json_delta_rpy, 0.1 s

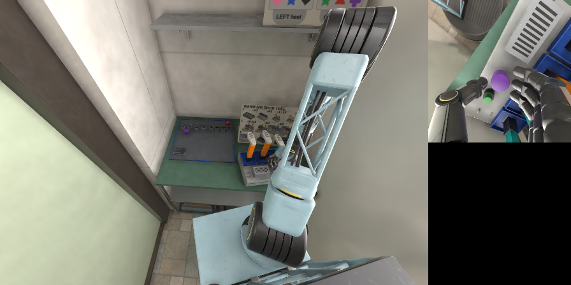R 399 -312 124, -2 4 -100, 94 35 -1, 50, tips 0 -38 176, 30 35 178, 0 36 178, -30 35 178. Base. Camera 15 186 951, 62 -14 -77, -22 -98 0

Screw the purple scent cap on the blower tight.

{"arm": {"position": {"x": 0.2, "y": 0.4, "z": -0.6}, "grip": 0.31, "thumb": {"thumb_x": 0.0, "thumb_y": 3.2, "thumb_z": 0.3}, "index": {"index_x": 0.0, "index_y": -1.2, "index_z": 0.0}, "middle": {"middle_x": 0.0, "middle_y": -2.8, "middle_z": 0.0}, "ring": {"ring_x": 0.0, "ring_y": -1.7, "ring_z": 0.0}}}
